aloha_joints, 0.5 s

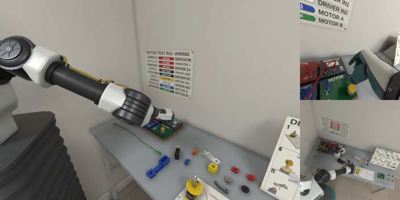R joints -36 59 90 -10 -60 143, 273 -673 101, 36 -29 -89, -11 -96 27, 18, tips 15 23 124, 15 70 125, 6 43 73, -10 40 65, -21 39 59. Torso joints 452. Base. Camera -463 -476 580, 91 -11 -41, -15 -99 -7
[-0.632, 1.024, 1.570, -0.183, -1.048, 2.489, 0.19, 0.015, 0.023, 0.124, 0.015, 0.070, 0.125, 0.006, 0.043, 0.073, -0.010, 0.040, 0.065, -0.021, 0.039, 0.059, 0.452, 0.000, 0.000, 0.000]

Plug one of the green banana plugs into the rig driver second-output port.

[-0.763, 1.087, 1.749, -0.134, -1.274, 2.198, 0.19, 0.016, 0.023, 0.124, 0.015, 0.070, 0.125, 0.006, 0.043, 0.075, -0.010, 0.040, 0.066, -0.021, 0.039, 0.060, 0.452, 0.000, 0.000, 0.000]
